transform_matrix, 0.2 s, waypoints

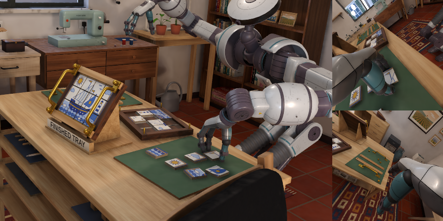R 559 -430 294, 0 0 -100, 98 21 0, 119, tips 21 -14 152, 30 130 154, 6 130 155. L 577 514 29, 1 -1 -100, -20 98 -1, 68, tips 21 -13 153, 30 -101 155, 6 -101 154. Base. Camera 1341 1846 693, -37 -87 -32, -93 36 8
right matrix: -0.205 0.979 0.000 0.559 0.979 0.205 -0.004 -0.430 -0.004 -0.001 -1.000 0.294; gripper: 0.119; thumb: 0.021 -0.014 0.152; index: 0.030 0.130 0.154; middle: 0.006 0.130 0.155
left matrix: -0.980 -0.197 0.006 0.577 -0.197 0.980 -0.013 0.514 -0.004 -0.014 -1.000 0.029; gripper: 0.068; thumb: 0.021 -0.013 0.153; index: 0.030 -0.101 0.155; middle: 0.006 -0.101 0.154
base: 0.000 0.000 0.000

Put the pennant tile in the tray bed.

right matrix: -0.205 0.979 0.000 0.560 0.979 0.205 -0.004 -0.430 -0.004 -0.001 -1.000 0.294; thumb: 0.021 -0.013 0.152
left matrix: -0.980 -0.197 0.006 0.577 -0.197 0.980 -0.014 0.516 -0.003 -0.015 -1.000 0.028; gripper: 0.072; thumb: 0.022 -0.009 0.153; middle: 0.006 -0.101 0.155
